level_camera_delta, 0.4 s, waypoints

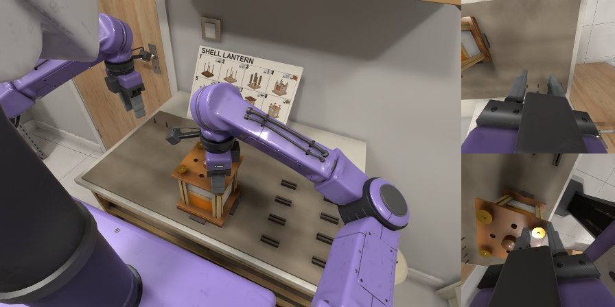R -16 441 342, -1 100 0, 11 0 -99, 37. L -273 409 578, 0 100 0, -77 0 64, 44. Base. Camera 626, 2 71 70, 100 -3 0

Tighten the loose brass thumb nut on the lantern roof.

R500499500500500500463 L500500500 B500500500
